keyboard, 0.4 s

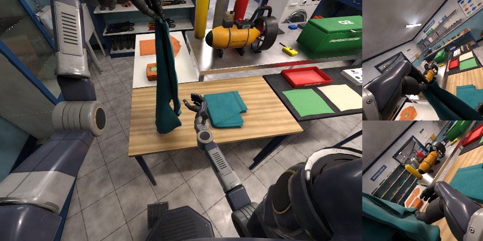R 35 524 526, -67 3 74, 74 0 68, 37, tips 15 21 124, 21 72 125, 4 73 125, -12 73 122, -27 75 109. L -72 175 546, 47 81 35, -65 58 -48, 0, tips 14 -40 125, 22 -52 126, 3 -50 126, -12 -47 122, -28 -49 109. Base. Camera 1603, -1 80 60, 100 1 0

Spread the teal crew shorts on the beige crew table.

R> a12 f4 w13 e5
